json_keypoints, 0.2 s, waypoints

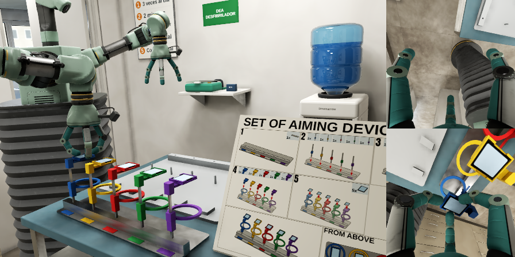R 233 -465 143, -4 -5 -100, -64 -77 6, 34, tips 0 -24 131, 23 12 132, -23 12 132. L 448 64 307, 0 0 -100, 0 -100 0, 142, tips 0 82 147, 71 -41 147, -71 -41 147. Base. Camera 497 -1408 407, 4 98 -21, 100 -6 -6
{"right": {"points": [238.7, -459.1, 263.1, 250.7, -443.8, 141.6, 216.0, -485.4, 145.1], "thumb": [0.0, -24.0, 131.4], "index": [22.7, 11.8, 132.2], "middle": [-23.0, 11.6, 132.2]}, "left": {"points": [448.1, 63.5, 427.2, 448.1, -17.4, 307.0, 447.9, 144.7, 307.3], "thumb": [0.0, 82.0, 146.6], "index": [71.1, -41.0, 146.5], "middle": [-71.1, -41.0, 146.5]}, "base": [0.0, 0.0, 0.000]}

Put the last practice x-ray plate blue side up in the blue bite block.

{"right": {"points": [241.7, -459.3, 262.7, 255.0, -440.3, 141.0, 215.9, -487.4, 144.8], "thumb": [0.0, -28.0, 132.3], "index": [25.1, 14.7, 132.5], "middle": [-25.1, 14.5, 132.2]}, "left": {"points": [448.3, 63.9, 427.0, 448.2, -17.1, 307.0, 448.1, 145.0, 307.1]}, "base": [0.0, 0.1, 0.000]}
